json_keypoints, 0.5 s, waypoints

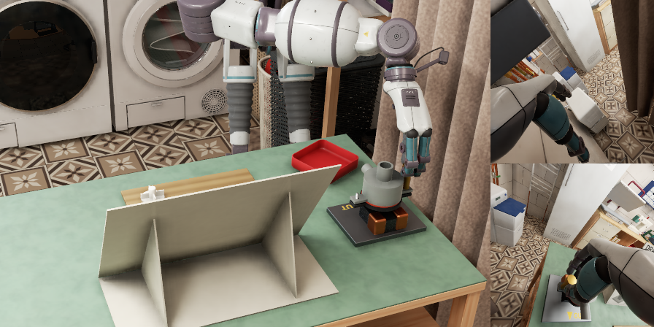R 850 157 141, 0 1 -100, 100 -6 0, 23, tips 22 36 153, 33 80 155, 9 80 155. L 572 776 199, 0 0 -100, -100 0 0, 119, tips 21 13 152, 30 -130 154, 6 -130 154. Camera 2231 -368 1035, -84 11 -53, 12 99 2
{"right": {"points": [850.4, 155.0, 260.9, 828.5, 157.9, 141.0, 871.8, 155.3, 140.9], "thumb": [21.5, 36.0, 153.5], "index": [33.5, 80.1, 154.7], "middle": [9.2, 79.5, 154.8]}, "left": {"points": [572.1, 775.7, 318.8, 502.5, 775.7, 198.9, 641.5, 775.8, 198.8], "thumb": [21.4, 13.5, 151.9], "index": [30.0, -129.6, 153.6], "middle": [5.8, -130.1, 154.5]}}

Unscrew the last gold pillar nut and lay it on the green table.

{"right": {"points": [850.2, 156.4, 259.0, 840.0, 151.9, 139.0, 860.1, 161.3, 139.0], "thumb": [23.9, 60.4, 145.8], "index": [32.5, 68.0, 150.8], "middle": [8.2, 67.5, 150.0]}, "left": {"points": [572.3, 775.7, 319.0, 502.8, 775.6, 199.0, 641.8, 775.6, 199.0]}}
